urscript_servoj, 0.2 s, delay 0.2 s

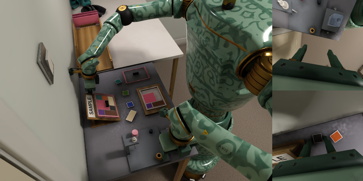R joints 95 23 -102 69 -123 79 -150, 643 -155 20, 20 -1 -98, -3 -100 0, 41. L joints 110 74 -100 133 123 -105 2, 381 300 132, 0 0 -100, -100 1 0, 70. Torso joints 247. Base. Camera 547 514 746, -14 -64 -76, -96 27 -5
servoj([1.6557, 0.3941, -1.7795, 1.1980, -2.1417, 1.3734, -2.6245]) # right
rq_move(159) # right
servoj([1.9126, 1.2836, -1.7391, 2.3246, 2.1489, -1.8358, 0.0405]) # left
rq_move(92) # left
set_torso([0.247])
set_base([0.000, 0.000, 0.0000])

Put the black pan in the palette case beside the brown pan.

servoj([1.6569, 0.3934, -1.7793, 1.1962, -2.1407, 1.3743, -2.6263]) # right
rq_move(208) # right
